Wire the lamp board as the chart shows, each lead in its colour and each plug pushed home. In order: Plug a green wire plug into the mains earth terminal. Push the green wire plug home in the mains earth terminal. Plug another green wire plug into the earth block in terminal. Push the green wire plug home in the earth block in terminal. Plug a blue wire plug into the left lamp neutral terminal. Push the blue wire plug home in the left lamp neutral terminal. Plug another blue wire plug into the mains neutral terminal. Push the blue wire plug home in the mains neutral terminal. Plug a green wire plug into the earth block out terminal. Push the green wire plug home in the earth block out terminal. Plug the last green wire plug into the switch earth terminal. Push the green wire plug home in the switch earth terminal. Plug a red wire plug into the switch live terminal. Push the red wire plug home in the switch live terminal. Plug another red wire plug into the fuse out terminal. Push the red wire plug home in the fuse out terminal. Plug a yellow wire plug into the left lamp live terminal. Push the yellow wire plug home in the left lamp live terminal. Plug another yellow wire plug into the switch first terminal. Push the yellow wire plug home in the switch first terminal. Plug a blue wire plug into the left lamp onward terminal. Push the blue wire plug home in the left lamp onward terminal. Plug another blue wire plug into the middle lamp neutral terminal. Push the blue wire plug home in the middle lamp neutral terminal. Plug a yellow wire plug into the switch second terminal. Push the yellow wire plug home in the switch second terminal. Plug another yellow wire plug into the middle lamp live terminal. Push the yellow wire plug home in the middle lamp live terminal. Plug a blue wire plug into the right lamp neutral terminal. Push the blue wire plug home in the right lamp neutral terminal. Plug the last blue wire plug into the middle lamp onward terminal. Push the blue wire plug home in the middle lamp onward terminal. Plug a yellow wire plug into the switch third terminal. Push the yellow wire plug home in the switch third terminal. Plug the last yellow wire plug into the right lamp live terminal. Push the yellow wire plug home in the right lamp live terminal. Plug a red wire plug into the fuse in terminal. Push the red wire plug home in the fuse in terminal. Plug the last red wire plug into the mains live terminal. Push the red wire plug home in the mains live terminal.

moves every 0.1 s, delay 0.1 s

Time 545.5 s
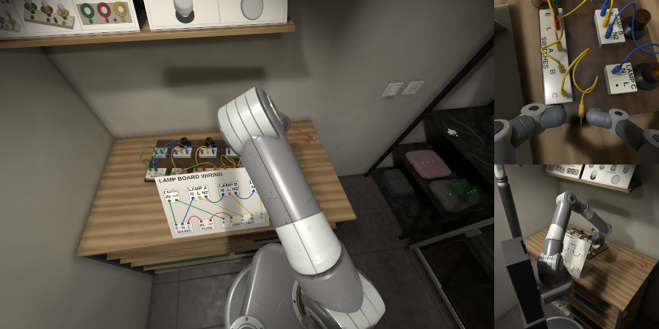C555 R494690392453588506516501599024t500475658i530624657m500522660r470621660e503565318 E516555

R501509503498500481500
R500515503497499481500
R500518503497499481500r500503497
R499517503497499481500
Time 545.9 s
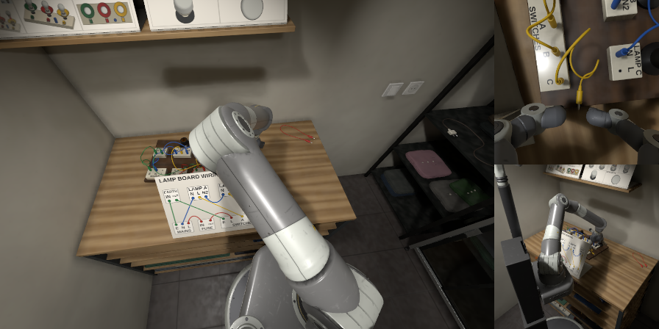C555 R496696393483599502516501599024t500475658i530624657m500522660r470620661e487574312 E516555

R498517503498498481500
R497518502498498482500r500503497
R498512501499499489500
Rr500503497
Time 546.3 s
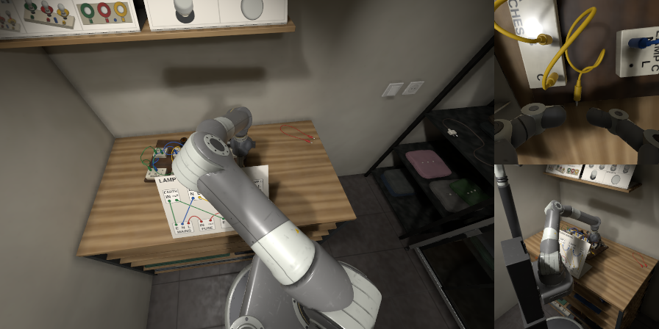C555 R495702394506600498514501599024t500475658i530624657m500522660r470618663e479585310 E516555

Rr500503497
hold
hold
hold
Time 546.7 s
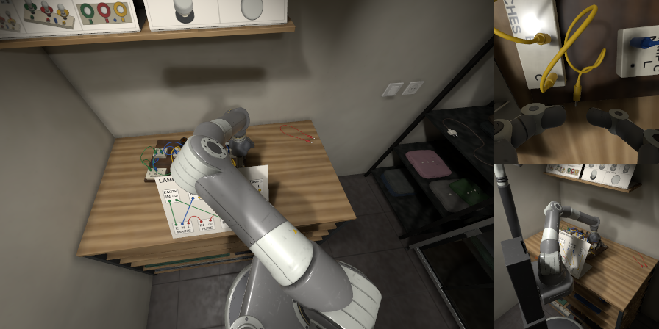C555 R495703394507600499514500599024t500475658i530624657m500522660r470616665e477587309 E516555

R501501499r500506495
hold
R500501500
Rr500505496
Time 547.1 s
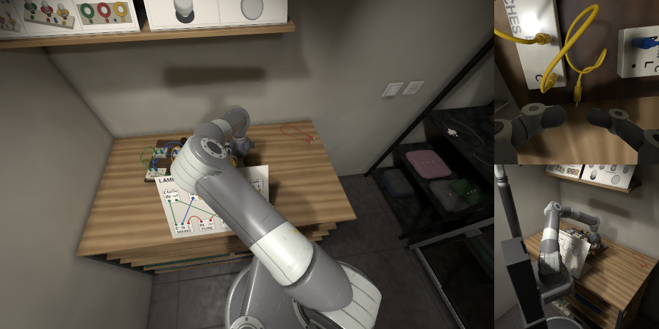C555 R495703394507600499514500599024t500475658i530624657m500522660r470618663e477587309 E516555

Rr500505496
Rr500505496
R500504500t500501500m500499500r500504496
R501512500t500503499i500497503m500495498r500501499e497510502
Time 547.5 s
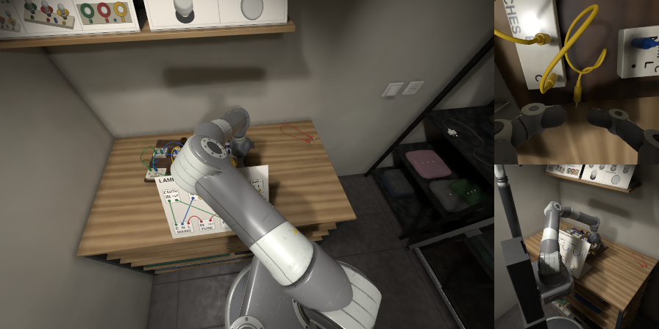C555 R495703394507600499514500599024t500475658i530624657m500522660r470622659e477587309 E516555

R502519499500501500500t500501499i500500501m500498499r500502498
R502521499t500504499i500496503m500495498r500498502
R502519500t500501500i500501499m500499500r500501499
R502516500t500503499i500499501m500495499r500497503
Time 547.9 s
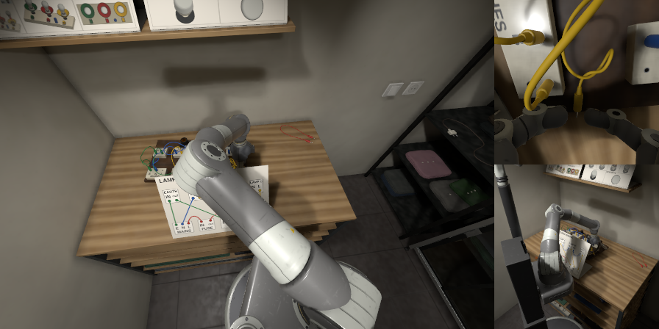C555 R496712394507600498515501599016t500478657i530620661m500518658r470623659e476593311 E516555

R500511500t500499501i500505495m500502502r500502498
Rt500500501
hold
Ri500504496
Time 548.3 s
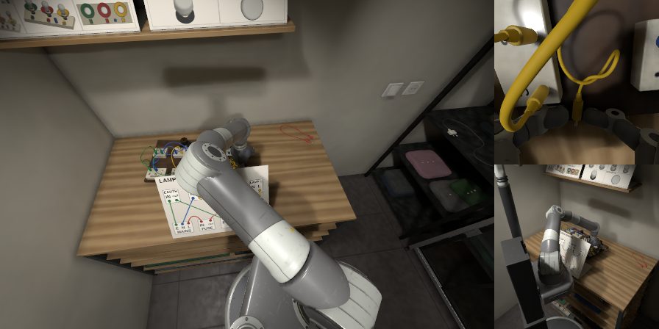C555 R496715394507600499515500599017t500478658i530621660m500519660r470624657e476594312 E516555

hold
Rt500506500i500504496m500495500
Ri500503497
Rm500495500
Rt500504500m500495500
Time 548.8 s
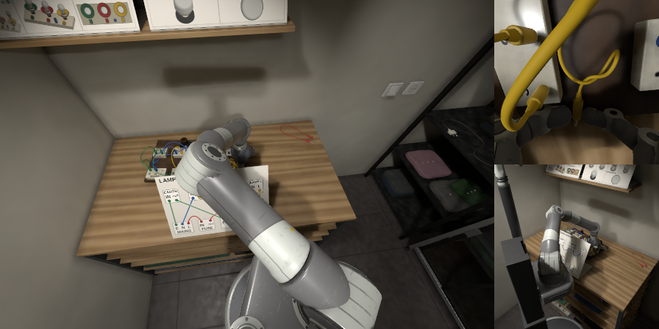C555 R496715394507600499515500599009t500483658i530622660m500515660r470625657e476594312 E516555

Rt500503500m500495500
Rt500500499m500498499r500499501
Rt500502497i500501500m500494496r500495504
R502501499t500505496i500496503m500490494r500493506
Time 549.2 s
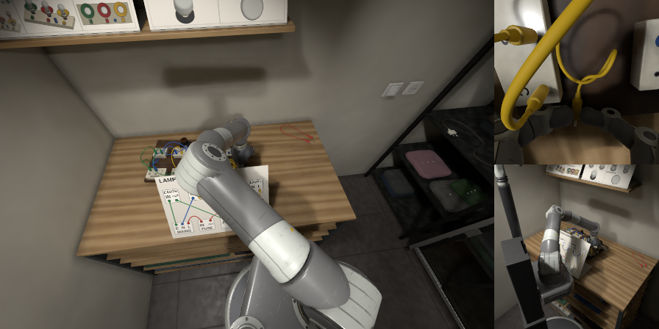C555 R496715394507600499515500599006t500483658i530622660m500513660r470624658e476594312 E516555

R505500499t500506496i500492506m500490494r500493506
R507499499t500507497i500492506m500489495r500492506
R508500498i500492506r500492506
R507500498i500492506r500492506
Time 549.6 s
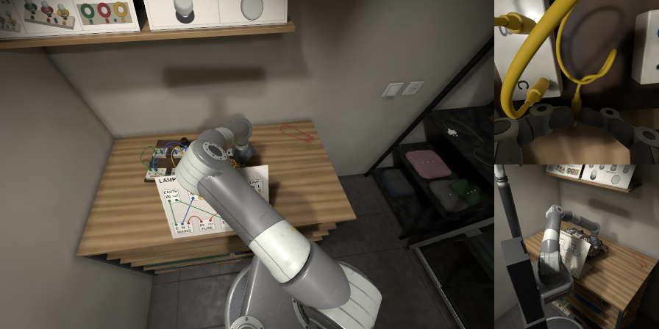C555 R498715394507600499515500599004t500484657i530618662m500512659r470616664e477593312 E516555

Rr500492505
Ri500492506m500489494r500492505
Ri500492506r500492505
Rr500492505
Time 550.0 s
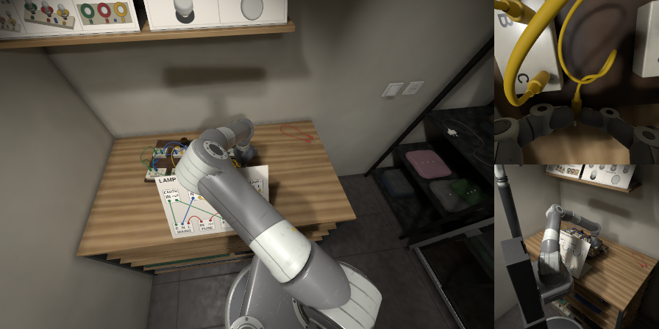C555 R499714394507600500515499599004t500484657i530616664m500512660r470606671e477592312 E516555

Rt500503498i500497502m500494497r500498501
Rt500500499i500501499m500499500r500504497
Rt500498500m500501500
Rt500497500m500503500
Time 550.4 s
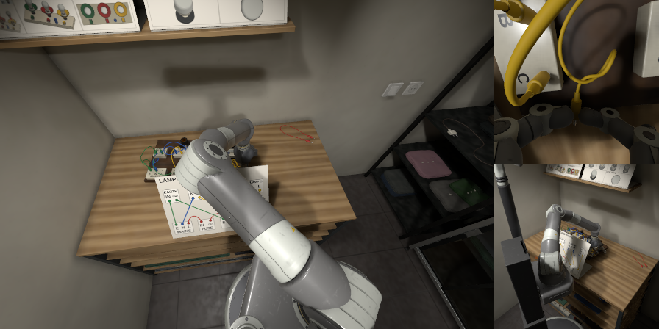C555 R499715394507600500515499599006t500483658i530618663m500513661r470605671e477592312 E516555

Rt500496500i500499501m500504499r500502499
Rt500494500i500501499m500507500r500506497
Rt500496500i500504497m500506500r500511492
Ri500505496r500513491
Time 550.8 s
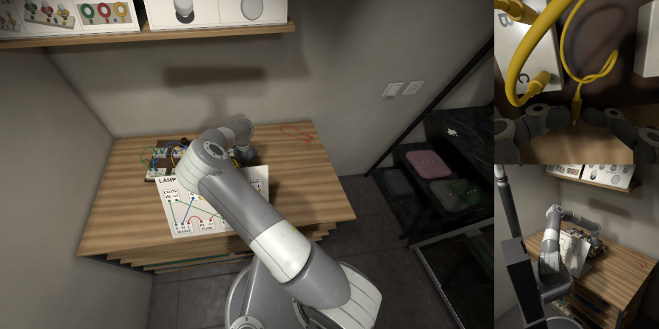C555 R499715394507600499515500599016t500479658i530619662m500518660r470610668e477593312 E516555

Ri500506495r500511491
Ri500503497r500508494
R500500500r500504496
Rr500503498
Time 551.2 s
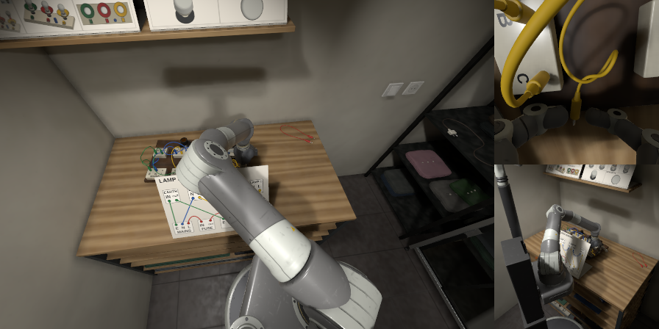C555 R499715394507600499515500599020t500477657i530624657m500520660r470623658e477593313 E516555

hold
hold
R497499500500500499500
R493499500500500498500
R492500500
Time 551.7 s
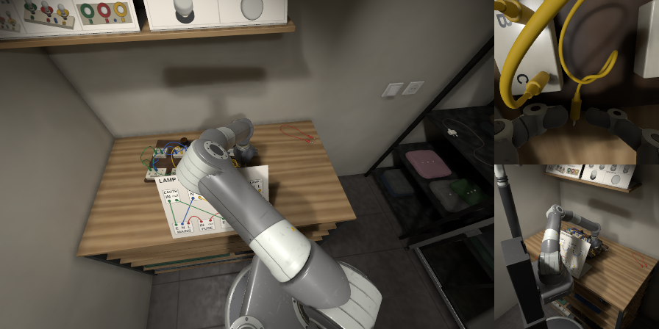C555 R499715394507600499515500599020t500477658i530625657m500520660r470625657e477593312 E516555

R493501500
R496501500
hold
hold
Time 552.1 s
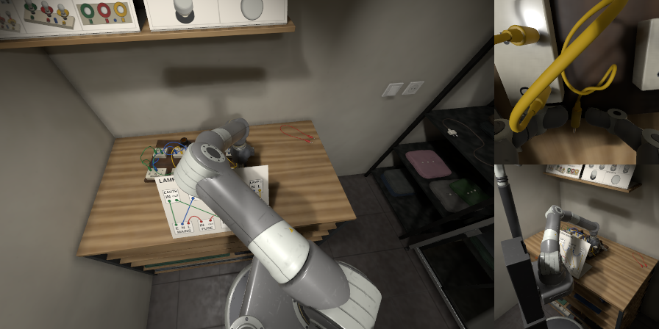C555 R496715394509600499515500599020t500477658i530625657m500520660r470624657e476595311 E516555

hold
Rt500504500m500496500
Rt500505500m500495500
Rm500495500
Rt500504500m500495500
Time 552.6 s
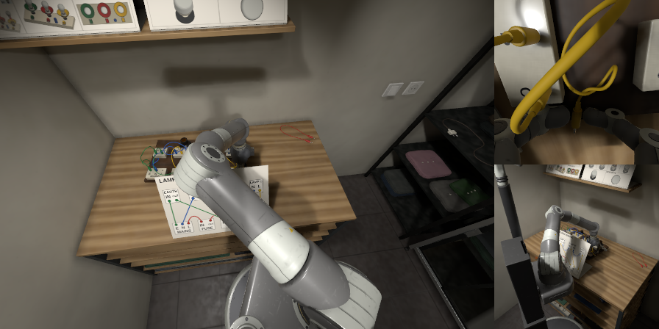C555 R496715394509600499515500599013t500480658i530625657m500517660r470624657e476594311 E516555

Rt500503500m500495500
Rt500503500m500495500
Rt500504500m500499500
Rt500503498i500497502m500493496r500498502
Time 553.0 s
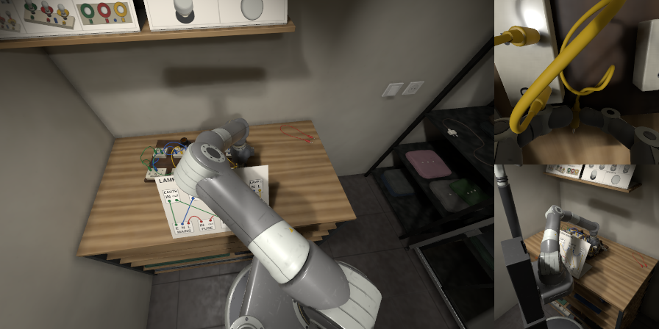C555 R496715394509600499515500599006t500483658i530625657m500513661r470624657e476594311 E516555

Rt500507495i500493506m500486491r500494505
R500500500t500511492i500493506m500480486r500493506
Rt500510493i500492506m500482489r500493506
Rt500511494i500492506m500481489r500492506
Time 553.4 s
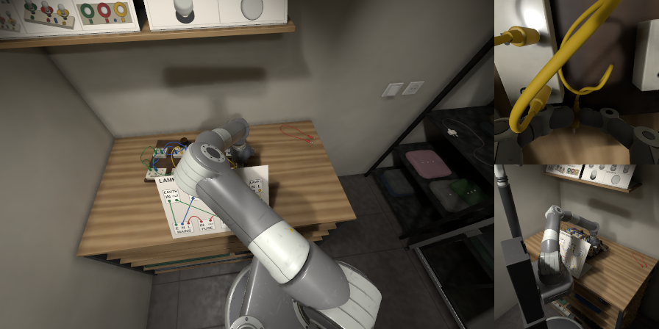C555 R496715394509600499515500599004t500485657i530620661m500511659r470618663e476594311 E516555

R500500499499500500500i500492506r500492506
R500501499i500492506r500492506
Rt500512493m500481488r500492505
Ri500507494r500505496
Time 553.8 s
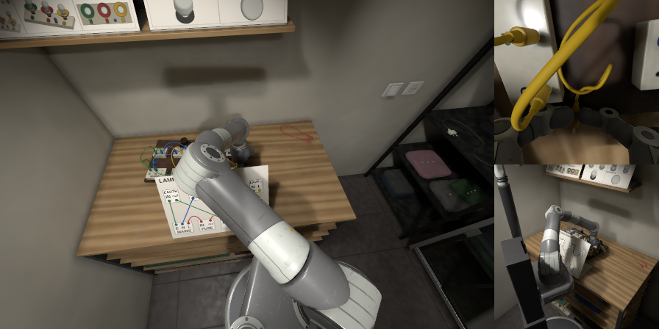C555 R496714394508600499515500599003t500485657i530617663m500511660r470611669e476594311 E516555

Ri500511491r500507495
Ri500511491r500510492
Ri500510490r500509493
Ri500502498r500504496
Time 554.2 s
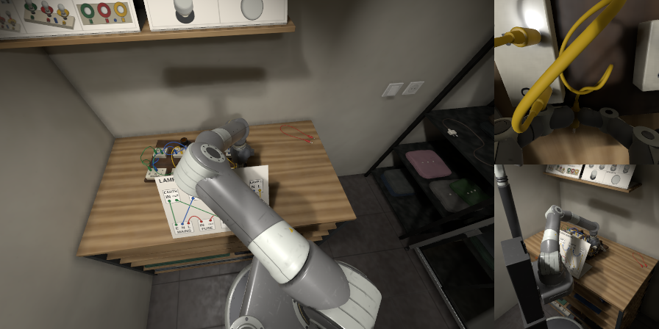C555 R496715394509600498515500599003t500485657i530628654m500511660r470616664e476594311 E516555

Ri500502498r500505496
Rr500504496
hold
hold
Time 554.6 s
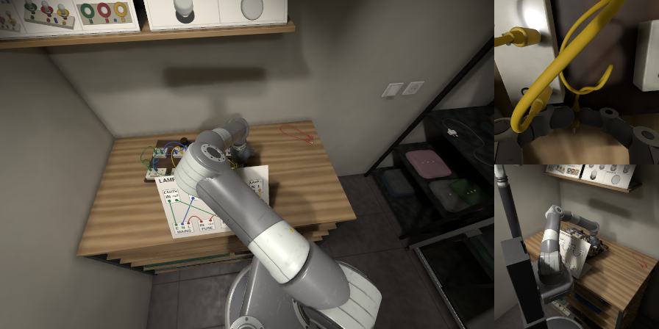C555 R496715394509600498515501599003t500485657i530630652m500511660r470620661e476594312 E516555

hold
R500489501t500508495m500487492r500503498
R500477503500500501500i500499501e502487496
R500471506501499510500e514474503
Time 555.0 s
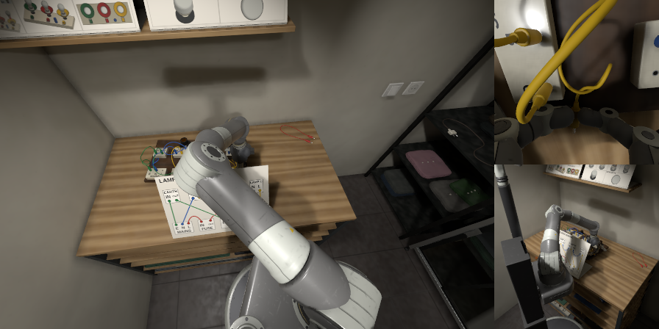C555 R496711394508600498515501599003t500485657i530630652m500511660r470619662e476593311 E516555

R501472509503498519500r500502498
R503473513503497525500i500499501r500502498
R502475513503497528500r500503497
R499475514503497530500e555475526
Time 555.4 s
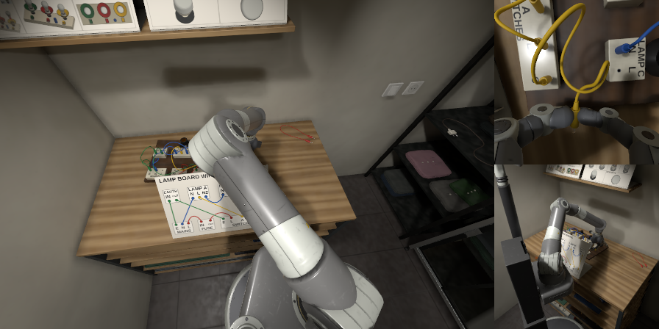C555 R495700398479598502511501599003t500485657i530629653m500511660r470622660e487579316 E516555

R496475515503497531500e554487527
R489479519503497531500
R482485521503497530500
R479494521503497530500
